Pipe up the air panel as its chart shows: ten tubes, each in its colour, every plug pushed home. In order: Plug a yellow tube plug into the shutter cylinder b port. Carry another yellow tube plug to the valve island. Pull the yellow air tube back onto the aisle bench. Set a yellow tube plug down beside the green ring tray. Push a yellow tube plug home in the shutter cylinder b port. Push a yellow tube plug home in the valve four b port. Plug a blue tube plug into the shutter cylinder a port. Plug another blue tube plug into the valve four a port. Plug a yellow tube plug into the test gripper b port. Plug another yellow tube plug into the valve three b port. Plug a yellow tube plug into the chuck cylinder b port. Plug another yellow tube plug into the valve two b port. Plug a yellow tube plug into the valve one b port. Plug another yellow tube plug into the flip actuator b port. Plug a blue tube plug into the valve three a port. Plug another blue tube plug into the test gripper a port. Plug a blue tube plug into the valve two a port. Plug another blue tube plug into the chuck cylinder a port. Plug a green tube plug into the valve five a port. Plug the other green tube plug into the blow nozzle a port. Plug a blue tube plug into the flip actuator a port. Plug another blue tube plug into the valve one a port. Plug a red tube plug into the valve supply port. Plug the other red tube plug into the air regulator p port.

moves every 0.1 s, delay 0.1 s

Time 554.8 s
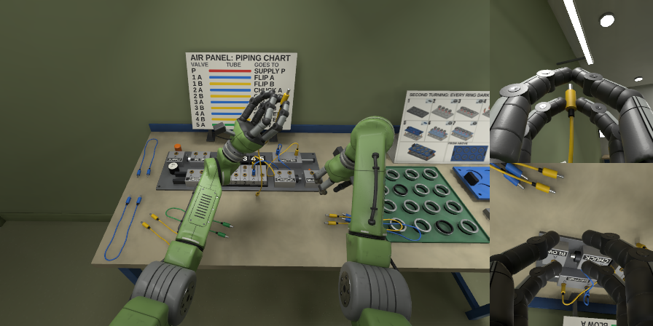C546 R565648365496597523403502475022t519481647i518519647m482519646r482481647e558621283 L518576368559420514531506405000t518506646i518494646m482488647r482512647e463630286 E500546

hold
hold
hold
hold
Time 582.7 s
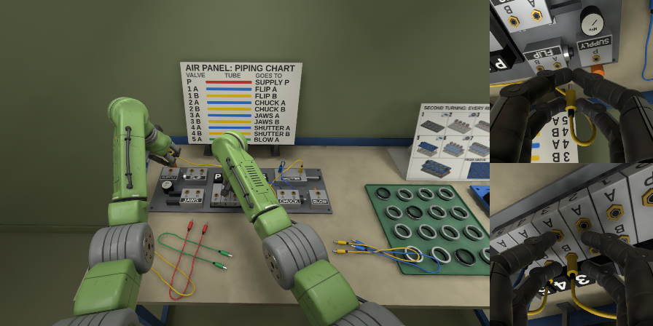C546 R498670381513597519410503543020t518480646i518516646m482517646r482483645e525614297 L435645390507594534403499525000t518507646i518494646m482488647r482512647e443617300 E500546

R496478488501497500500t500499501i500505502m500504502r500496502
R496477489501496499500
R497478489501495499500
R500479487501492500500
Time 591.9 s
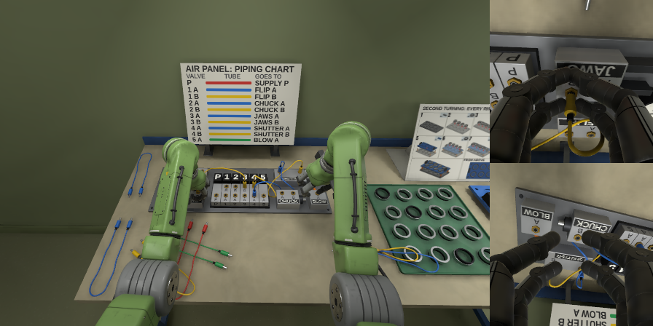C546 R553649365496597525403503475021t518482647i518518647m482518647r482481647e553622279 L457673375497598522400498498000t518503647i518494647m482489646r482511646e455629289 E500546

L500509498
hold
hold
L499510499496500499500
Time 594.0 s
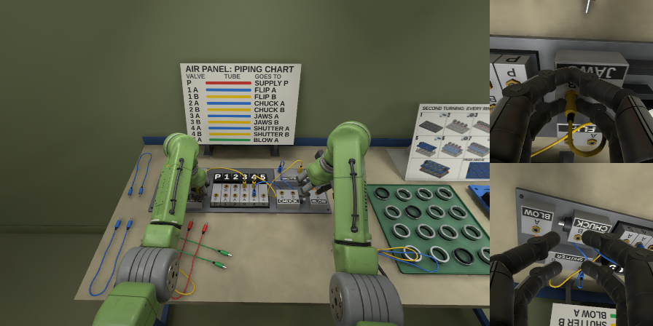C546 R553649365496597525403503475021t518482647i518518647m482518647r482481647e553622280 L457673376498599514400498498000t518503647i518494647m482489645r482511646e455626294 E500546

L500502498
L500500498
L500498498
L500496498
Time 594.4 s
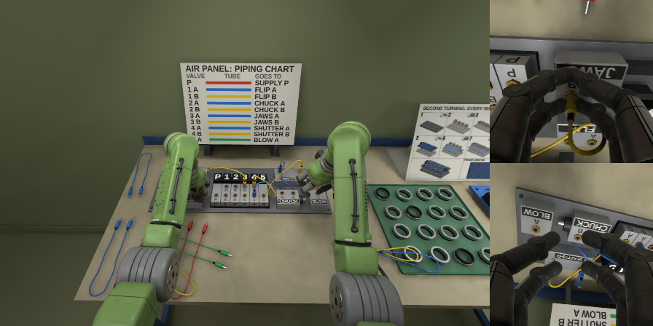C546 R553649364496597525403503475021t518482647i518518647m482518647r482481647e553622279 L457673375498599513400498499000t518503647i518494647m482489646r482511646e455626293 E500546

hold
hold
L500498499
Lt500474483i500538473r500464477
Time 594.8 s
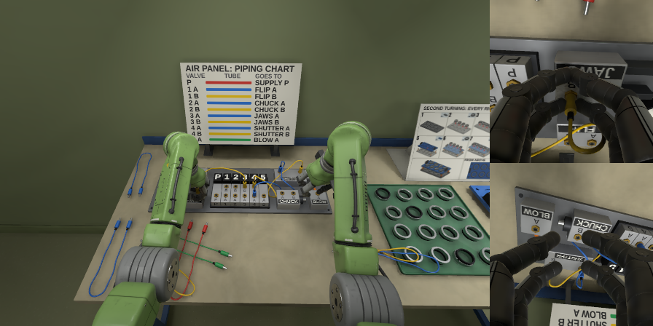C546 R553649364496597525403503475021t518482647i518518647m482518647r482481647e553622278 L457673374498599512400498499000t518503647i518494647m482489646r482511646e455625293 E500546

L500499499t500483489i500528482m500527485r500473485
Lt500501497i500506495m500508496r500492496
Lt500514500i500489499m500494500r500507500
Lt500514500i500487500m500492500r500509500
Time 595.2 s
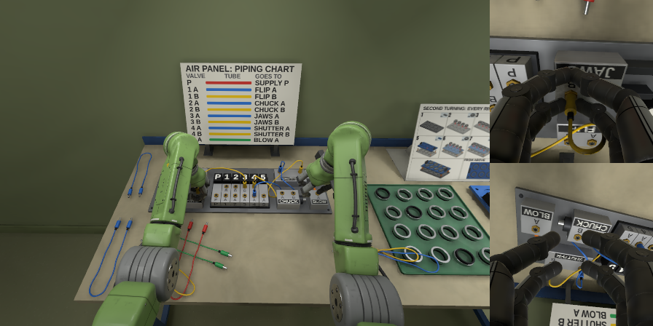C546 R553649364496597525403503475021t518482647i518518647m482518647r482481647e553622278 L457673375498599512400498499000t518505646i518494647m482488646r482511646e455625293 E500546

Lt500511501m500492501r500509500
Lm500495501r500505501
Lm500499500r500501500
Li500499500r500499500
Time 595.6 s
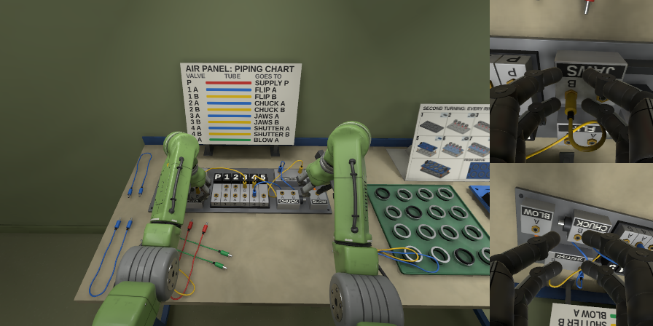C546 R553649364496597525403503475021t518482647i518518647m482518647r482481647e553622279 L457673375498599512400498499021t518519646i518482647m482480647r482520646e455625293 E500546

hold
hold
L500496494503500500500r500499500
L500492489505500500500
L500487484506501500500
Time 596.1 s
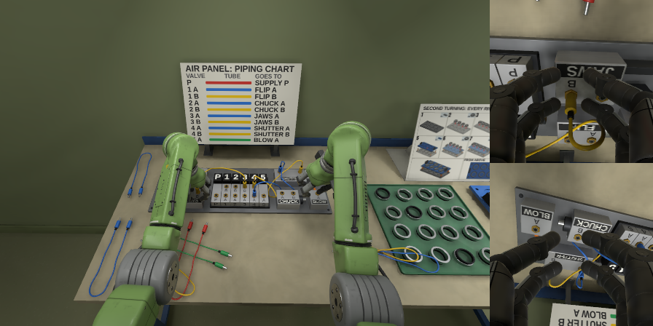C546 R553649364496597525403503475021t518482647i518518647m482518647r482481647e553622278 L457672373498599515400498499022t518519646i518481647m482481646r482519646e455626292 E500546

L499483482506502500500
L498482482506504500500
L496482484505507500500
L495481486503509500500
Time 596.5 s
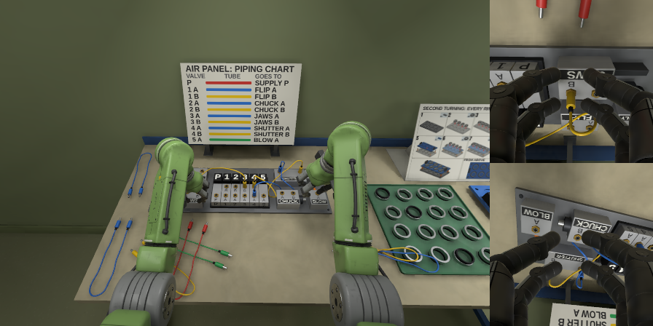C546 R553649364496597525403503475021t518482647i518518647m482518647r482481647e553622279 L457665368499597524400498503022t518519646i518481647m482481646r482519646e454630283 E500546

L495481486502510500500
L494481486502510500500
L494482487502510499500
L495481487501511499500
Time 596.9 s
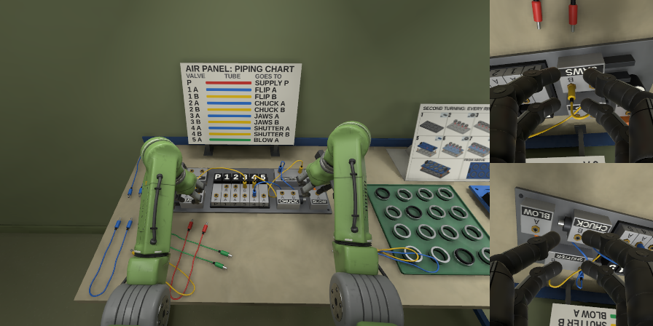C546 R553649364496597525403503475021t518482647i518518647m482518647r482481647e553622279 L454658362503596528401498517022t518519646i518481647m482481646r482519646e453630277 E500546

L495482487501511500500
L495485490501509500500
L496489493500507500500
L498494496500504500500
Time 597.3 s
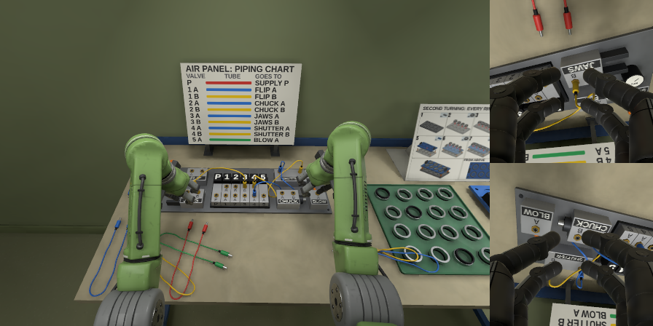C546 R553649365496597525403503475021t518482647i518518647m482518647r482481647e553622279 L452651359507595529405498530022t518519646i518481647m482481646r482519646e451629275 E500546

hold
hold
B500499500
B499492500
B497479500
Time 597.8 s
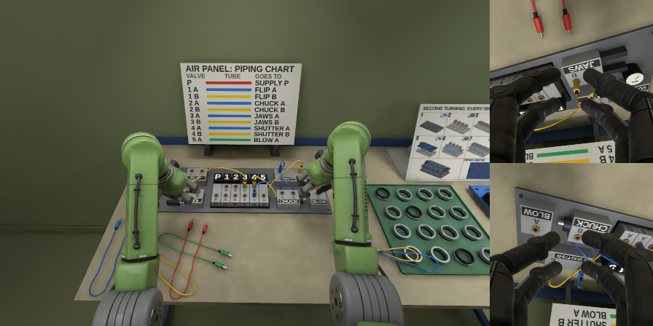C546 R553649364496597525403503475021t518482647i518518647m482518647r482481647e553622279 L452650358508595529406498533022t518519646i518481647m482481646r482519646e451628274 E500546

L503498498500500500500 B494465500
B492454500
B491448500
B491447500
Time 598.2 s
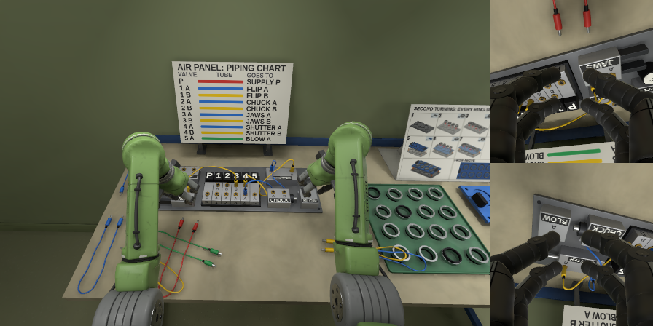C546 R555649364497597525403503475021t518482647i518518647m482518647r482481647e556622278 L453650358509595529406499533022t518519646i518481647m482481646r482519646e454628274 E500546

B492452500
B494463500
B497477500
hold
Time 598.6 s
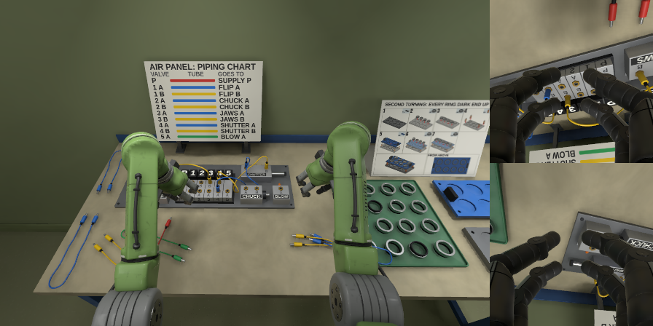C545 R552650365496597525403502475021t518482647i518518647m482518647r482481647e550622280 L450650358507595529406497533022t518519646i518481647m482481646r482519646e448628275 E500546

hold
R496498499500500499500
hold
L504498498
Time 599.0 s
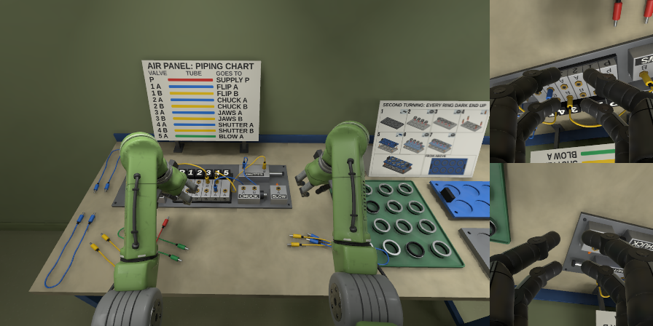C546 R553649364497597525403503475021t518482647i518518647m482518647r482481647e554622279 L451650358508595529405499533022t518519646i518481647m482481646r482519646e451628274 E500546

R505500498
hold
hold
hold
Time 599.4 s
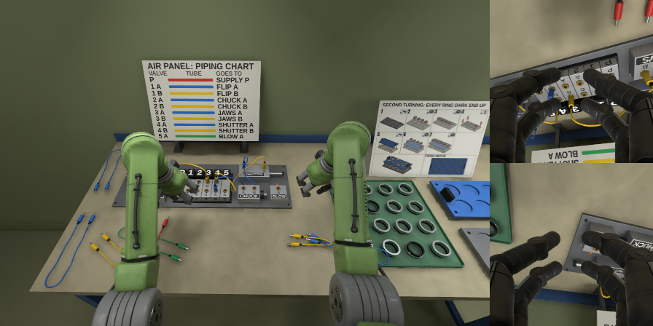C546 R553649365497597525403503475021t518482647i518518647m482518647r482481647e552622279 L451650358508595529406498533022t518519646i518481647m482481646r482519646e450628275 E500546

hold
R499500497500503501500t500501500i500499500m500499500r500501500
R499502495500506503500t500503499i500495499m500496499r500504499
R499504493500510506500t500507498i500490497m500490497r500509497
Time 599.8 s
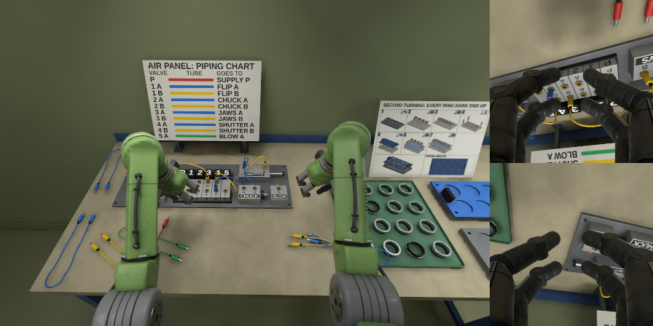C546 R553650364496597525403502478020t518482647i518518647m482518647r482482647e554622278 L452650358508595529406498533022t518519646i518481647m482481646r482519646e451628274 E500546

R498505491500512508500t500501500i500499500m500500501r500501500
R498506490500514508500t500498501i500503501m500503501r500498501
R497506490499514508500
R497505490499514509500
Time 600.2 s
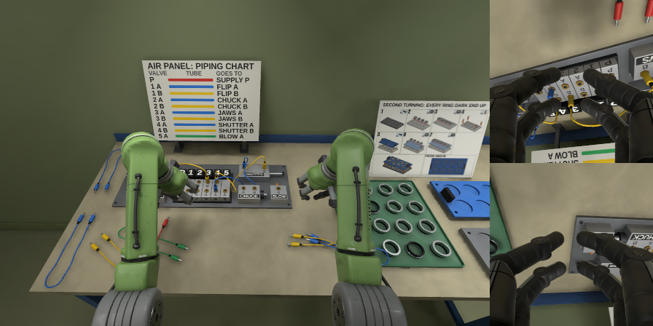C546 R551652361491596526400493493014t518485646i518514646m482515646r482485646e553623274 L451650358508595529406498533022t518519646i518481647m482481646r482519646e451628275 E500546

R497506491499514510500
R498507491498514510500
R498506491498514510500
R498506490498513510500
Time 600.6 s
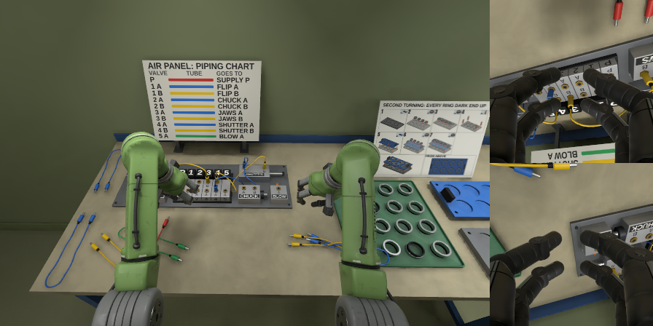C546 R550654358484595527403480514018t518483647i518517647m482517647r482484646e554625269 L452650358508595529406498533022t518519646i518481647m482481646r482519646e451628275 E500546

R497506491498513511500
R497506491497513511500
R498506491497512511500
R498506492496512511500
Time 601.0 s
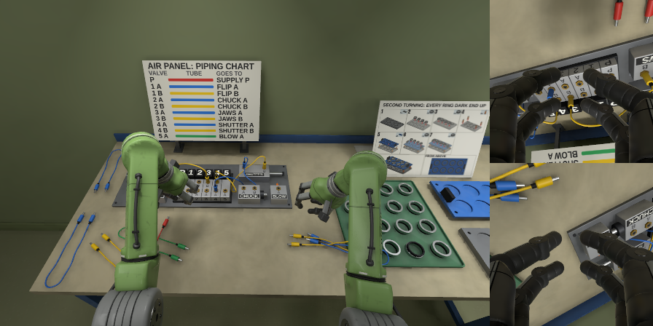C546 R548657355475593528412466533018t518483647i518517647m482517647r482484646e554626264 L452650358508595529406498533022t518519646i518481647m482481646r482519646e451628275 E500546

R499506493496512511500
R499507493495511511500
R499507493495511511500
R499507493494511512500
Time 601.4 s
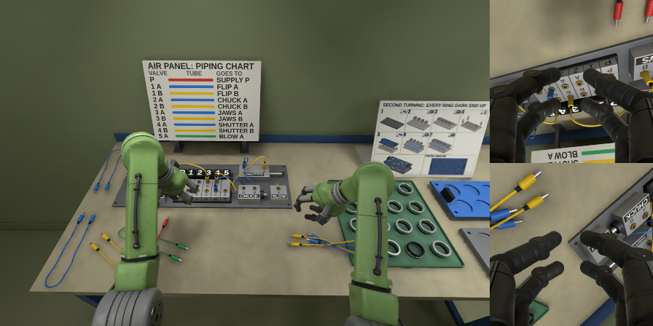C546 R547659352465590527425456549018t518483647i518517647m482517647r482484646e555626261 L452650358508595529406498533022t518519646i518481647m482481646r482519646e451628275 E500546

R498506494494511512500
R499506495493510512500
R499507495493510512500
R500507496492509511500
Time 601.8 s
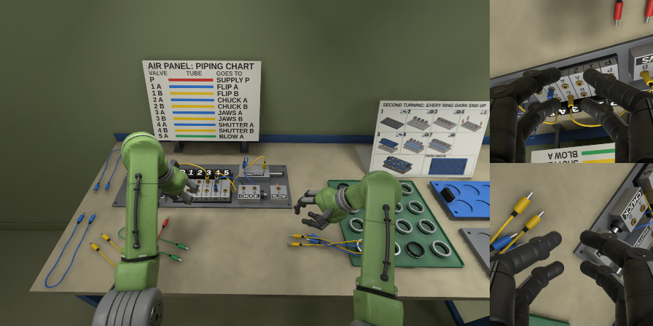C546 R546662350454585526442450564018t518483647i518517647m482517647r482484646e556626259 L452650358508595529406498533022t518519646i518481647m482481646r482519646e451628275 E500546

R500507496492509511500
R500507496492509512500
R499508495491508512500
R500507496491507512500
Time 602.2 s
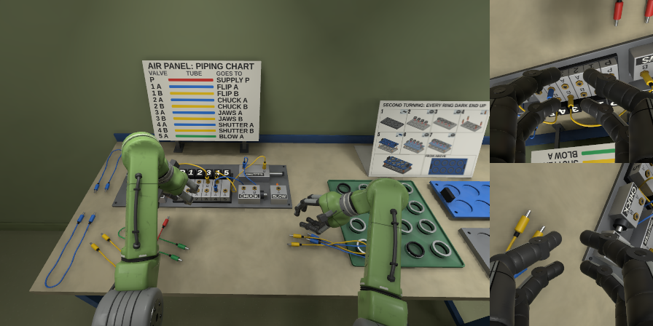C546 R546665349442578522463450578018t518483647i518517647m482517647r482484646e557625260 L452650358508595529406498533022t518519646i518481647m482481646r482519646e451628275 E500546

R500506497491507512500
R500507496490507512500
R500507496490506512500
R500507497490505512500
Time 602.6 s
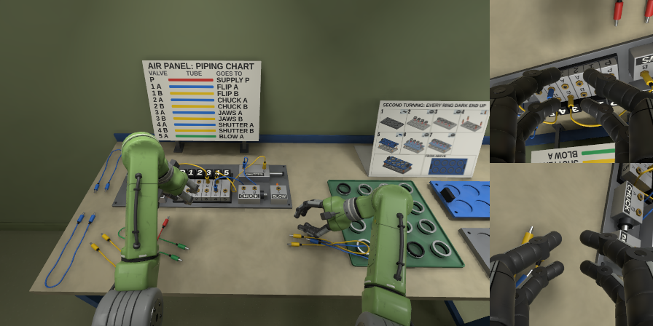C546 R545668348432571519477456587018t518483647i518517647m482517647r482484646e559625262 L452650358508595529406498533022t518519646i518481647m482481646r482519646e451628275 E500546

R500507497489505512500
R500507496489505511500
R500507497489504511500
R499506498489503512500
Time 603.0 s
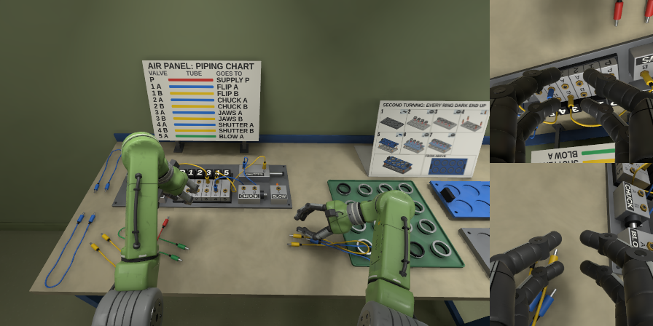C546 R545670346422561514491467594018t518483647i518517647m482517647r482484646e562624266 L452650358508595529406498533022t518519646i518481647m482481646r482519646e451628275 E500546

R499507498488503512500
R500507498488503511500
R500507498488502511500
R500506498488501510500
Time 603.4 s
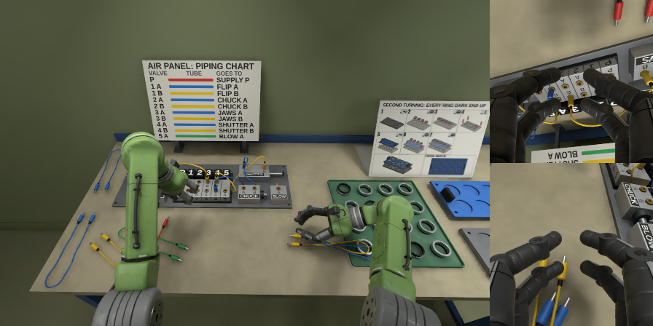C546 R545673346413549508500483599018t518483647i518517647m482517647r482484646e566623272 L452650358508595529406498533022t518519646i518481647m482481646r482519646e451628275 E500546

R500505499489501509500e509503516 Le500499501
R500504499492501507500
R500503499494501505500
hold
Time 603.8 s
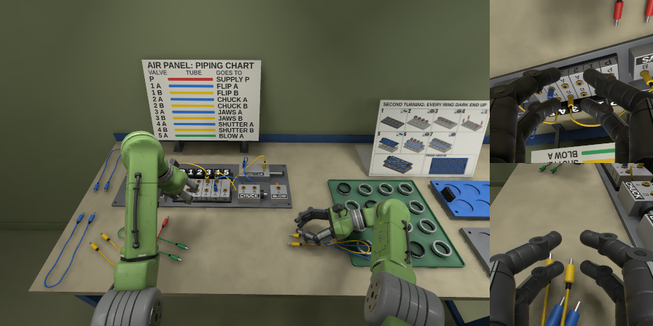C546 R545674346407537503502499600018t518483647i518517647m482517647r482484646e570623277 L451649358508595529406498533022t518519646i518481647m482481646r482519646e451627274 E500546

hold
R500499499500500500500
hold
hold
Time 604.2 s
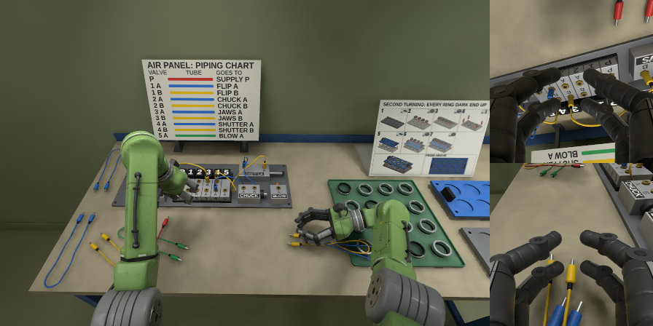C546 R545675346406535502503502600018t518483647i518517647m482517647r482484646e570622279 L451649358508595529406498533022t518519646i518481647m482481646r482519646e451627274 E500546

R499501499
R499503499500501500500
R499505498
R500507498500502500500
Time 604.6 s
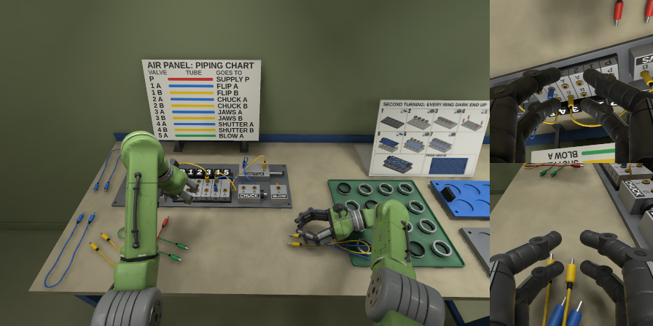C546 R545675346406535502503502600018t518483647i518517647m482517647r482484646e570623279 L451649358508595529406498533022t518519646i518481647m482481646r482519646e451627274 E500546

R500507498
R500506499
R500506499
R500506499501501500500
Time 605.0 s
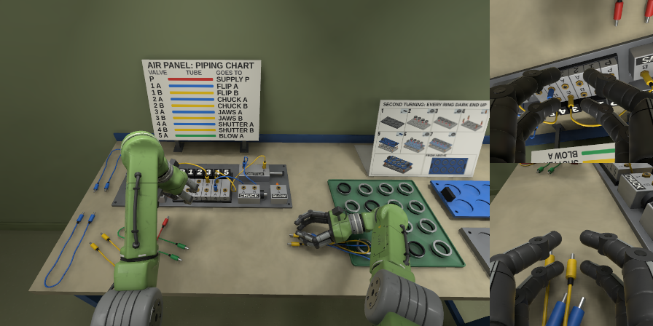C546 R545678346406535504505502600018t518483647i518517647m482517647r482484646e571624279 L451649358508595529406498533022t518519646i518481647m482481646r482519646e451627275 E500546

R499506499
R499506499
R499504499
R500503499
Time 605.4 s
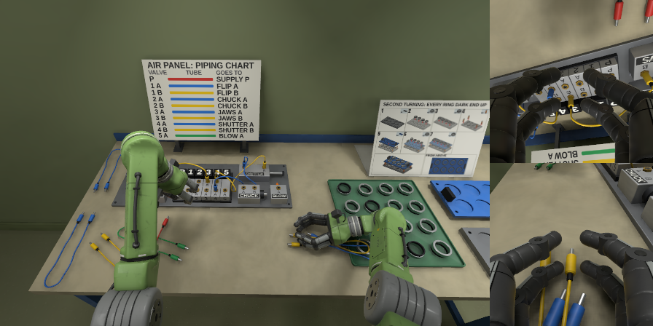C546 R545681346406535505506501600018t518483647i518517647m482517647r482484646e571626279 L451649358508595529406498533022t518519646i518481647m482481646r482519646e451627274 E500546

hold
Rr500499500
R499501498
hold
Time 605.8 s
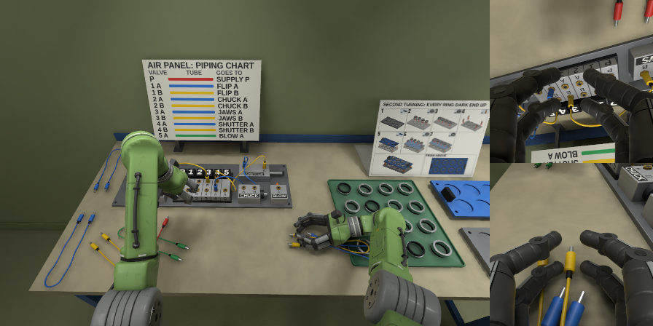C546 R545682346406535505506501600018t518483647i518517647m482517647r482483646e571626279 L452649358508595529406498533022t518519646i518481647m482481646r482519646e451627275 E500546

hold
R499501497
R498502497t500503500i500497500m500498500r500502501
R498502497t500505500i500495500m500495500r500504501
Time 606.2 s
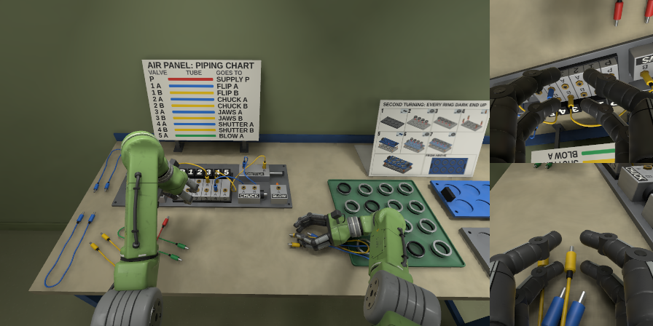C546 R545682346406535505506501600018t518483647i518517647m482517647r482484646e571626279 L452649358508595529406498533022t518519646i518481647m482481646r482519646e451627275 E500546

Rt500505500i500495500r500504500e498504498 Le500499501
Rt500505500i500495500m500494500r500505500
Rt500505500i500495500m500494500r500506500
Rt500505500i500495500m500494500
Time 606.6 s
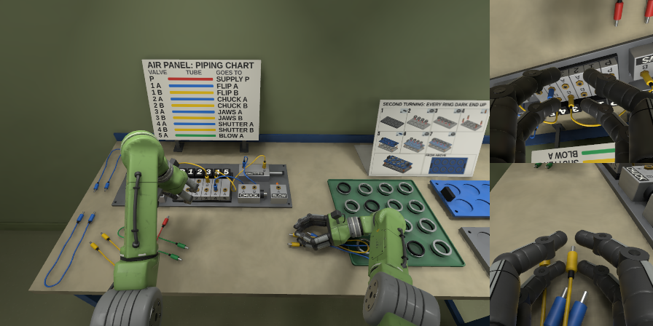C546 R545682346406535505506501600006t518490647i518511647m482514647r482486647e570627279 L451649358508595529406498533022t518519646i518481647m482481646r482519646e451627275 E500546

Rt500505500i500494500m500499499r500501499
R498502498t500505500i500494500
Rt500505500i500494500
Rm500498499
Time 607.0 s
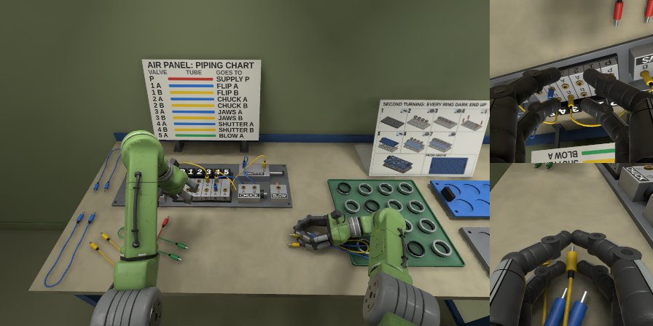C546 R545682346406535505506501600000t518494648i518507648m482513647r482486647e570627278 L452649358508595529406498533022t518519646i518481647m482481646r482519646e451627275 E500546

Rt500506497i500491496m500492498r500507498
Rt500507496i500489494m500490497r500510497
hold
Ri500490495
